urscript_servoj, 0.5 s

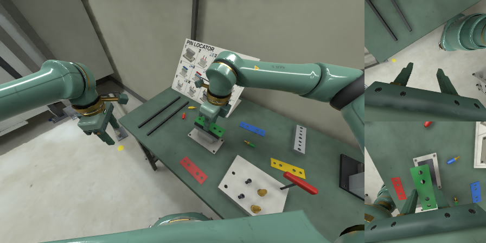R joints 95 38 -88 115 -128 112 -4, 427 -141 138, -1 0 -100, 69 -72 0, 39. L joints 88 53 -79 121 127 -117 17, 414 215 142, -1 -2 -100, -100 -1 1, 61. Torso joints 321. Base. Camera 149 -7 502, 63 -6 -77, -9 -100 0
servoj([1.6619, 0.6718, -1.5335, 2.0006, -2.2269, 1.9474, -0.0685]) # right
rq_move(163) # right
servoj([1.5418, 0.9165, -1.3742, 2.1050, 2.2246, -2.0463, 0.3043]) # left
rq_move(114) # left
set_torso([0.321])
set_base([0.000, 0.000, 0.0000])

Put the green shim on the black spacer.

servoj([1.6432, 0.6724, -1.5504, 1.9466, -2.2388, 1.9132, -0.1054]) # right
rq_move(252) # right
set_base([0.000, 0.000, 0.0005])
